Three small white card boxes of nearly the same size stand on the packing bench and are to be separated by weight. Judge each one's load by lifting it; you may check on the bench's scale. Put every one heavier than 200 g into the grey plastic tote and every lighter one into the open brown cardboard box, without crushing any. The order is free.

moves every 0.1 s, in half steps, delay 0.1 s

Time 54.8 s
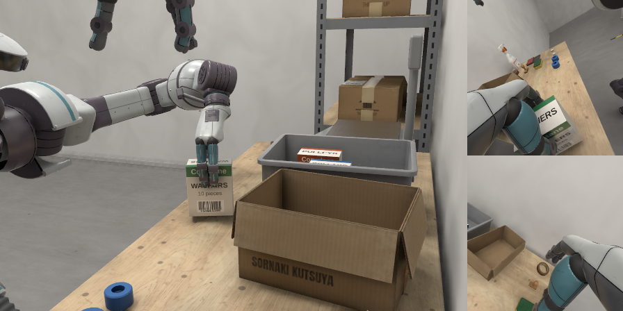C518 R468506412500600500593500463119t521487652i530630654m506630655e392511337 L485590515500600500501500600060t521484653i530404654m506403654e436564635

L500476500
L500490500
hold
hold
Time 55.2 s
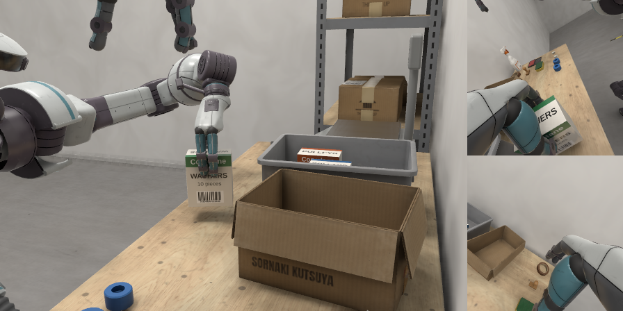C518 R468506412500600500593500463119t521487652i530630654m506630655e392511337 L485586515500600500501500600060t521484653i530404654m506403654e437564634

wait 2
L500474500500498500500
L502444500500494500500
L503414497500488500500e528492486
L506398490500480500500e538490477
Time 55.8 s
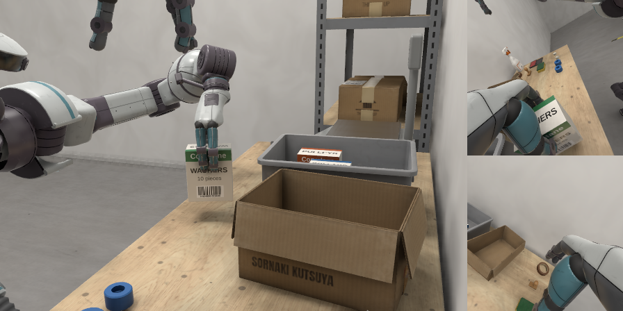C518 R468506412500600500593500463119t521487652i530630654m506630655e392511337 L485578515500600500498500600060t521484653i530404654m506403654e440564633

L516392480502474500500e557490463
L530398467502470500500
L544412449500466500500
L557432434500464500500
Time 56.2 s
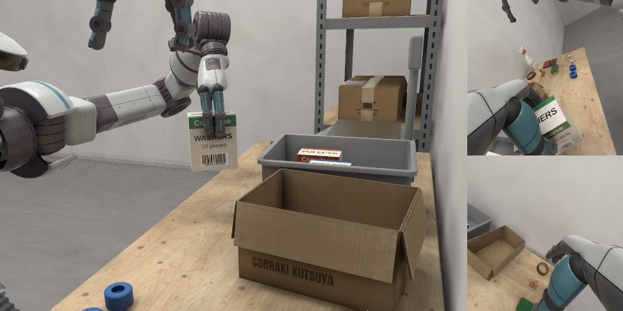C518 R468506412501600500593500463119t521487652i530630654m506630655e392511337 L489556510500600500479500598060t522484653i530404654m506403654e454562622

L567456422502464498500
L571476413502464498500e580480415
L575490410500462498500
L575498412500462498500
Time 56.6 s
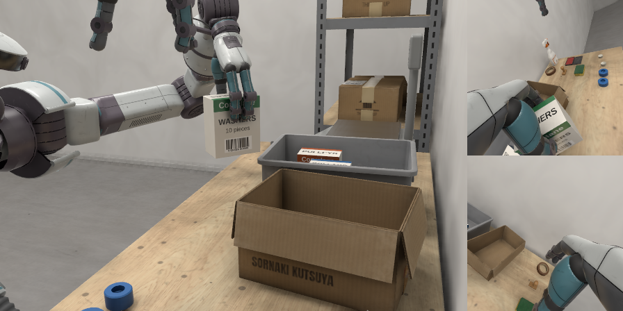C518 R468507412500600500593500463119t521487652i530630654m506630655e392511337 L504548493499600500454499589060t522484653i530404654m506403654e472558604

L575504412499462496500
L575502412501462496500
L575502412501464496500e549480414
L577504410499466496500e544478411
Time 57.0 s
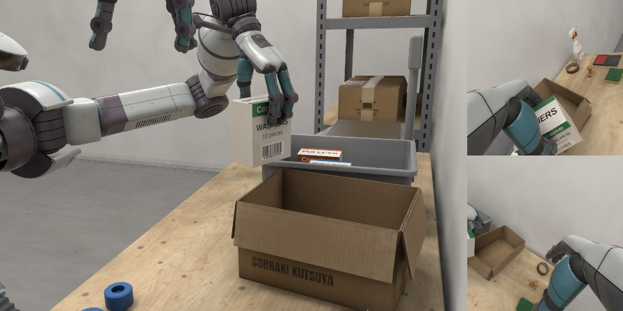C518 R468506412500600500593500463119t521487652i530630654m506630655e392511337 L520547475499600500431499572060t522484653i530404654m506403654e484555586

L575510412500468498500e539482414
L573520414502470498500
L567542422501474496500
L555566435499480496500
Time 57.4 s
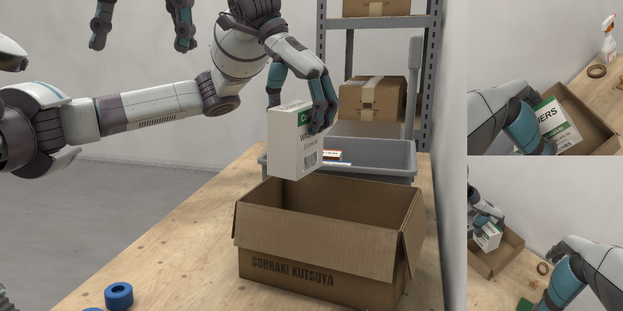C518 R468506412500600500593500463119t521487652i530630654m506630655e392511337 L535550457498600500416498555060t522484653i530404654m506403654e492552567

L531594463
L512612489e498550517
L502614502
L499604504500500498500
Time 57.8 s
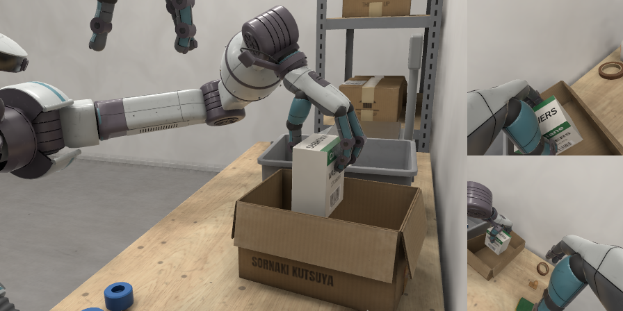C518 R468506412500600500593500463119t521487652i530630654m506630655e392511337 L541569450499600500413499549060t522484653i530404654m506403654e492561567

L498594500
L500580498
L498564500e495526513
L498550502e495518513
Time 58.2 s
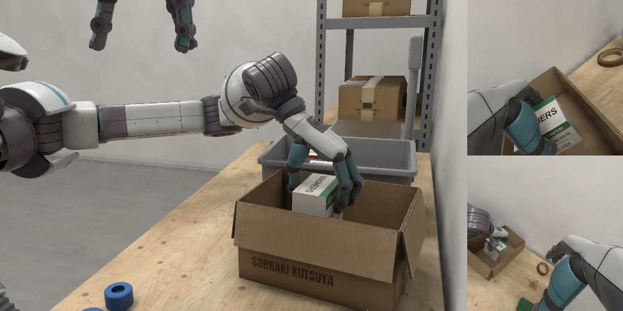C518 R468507412500600500593500463119t521487652i530630654m506630655e392511337 L541588450500600500413500549060t522484653i530404654m506403654e491570570

L498534502e496514509
L498522498
L500512498
hold
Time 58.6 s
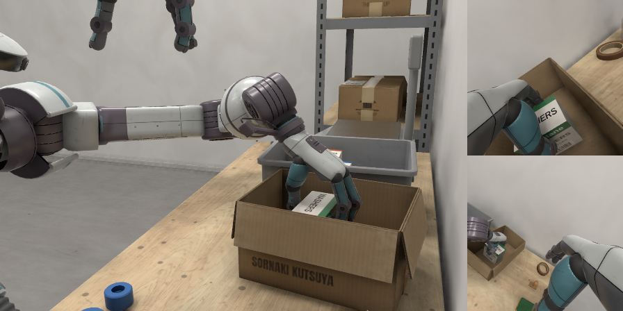C518 R468506412501600500593500463119t521487652i530630654m506630655e392511337 L541594450500600500413500549060t521484653i530404654m506403654e490572571

hold
Lt501490499i500506499m500504499
Lt500497500i500502500m500501500
Lt500501500i500499500m500499500
hold
Li500499500m500499500
Lt500501500i500499500m500499500
Lt500503500i500497500m500497500
Lt500506500i500491500m500492500
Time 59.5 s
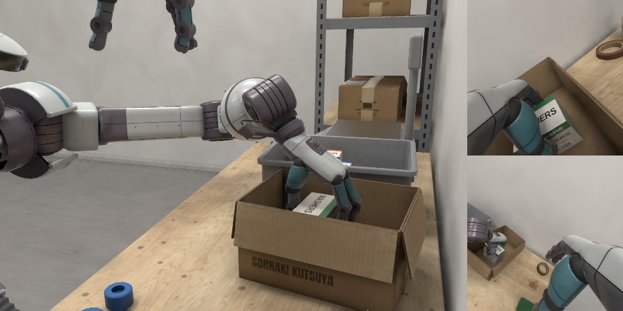C518 R468506412500600500593500463119t521487652i530630654m506630655e392511337 L541595450500600500413500549065t521487653i530402654m506401655e490572571

Lt500507500i500491500m500491500
Lt500504500
Lt500501500
Lt500499500
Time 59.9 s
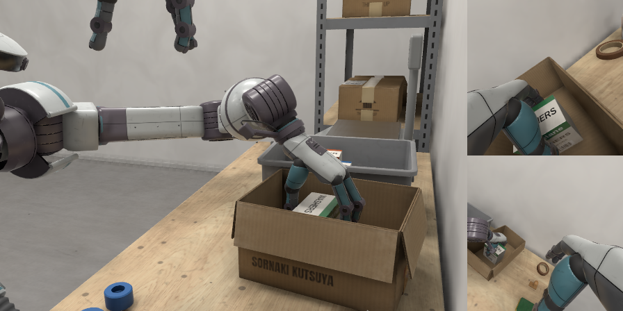C518 R468506412500600500593500463119t521487652i530630654m506630655e392511337 L541595450500600500413500549080t521493653i530392654m506392654e490572571

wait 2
L500478500
L500450500
L500420500
L500402500e508452482
